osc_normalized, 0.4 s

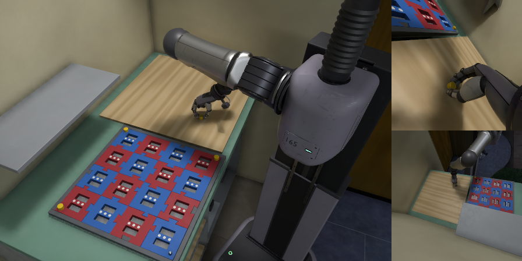R -65 -445 849, 7 -2 -100, 47 -88 5, 13, tips 13 27 104, 19 53 105, 6 52 104, -9 35 50. Base. Camera 662 146 1655, -55 -47 -69, -65 76 0

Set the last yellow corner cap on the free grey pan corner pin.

[0.105, -0.051, 0.092, -0.001, -0.001, 0.007, 0.77, 0.000, 0.000, 0.000, 0.000, 0.000, 0.000, 0.000, 0.000, 0.000, 0.000, 0.000, 0.000, 0.000, 0.000, 0.000]
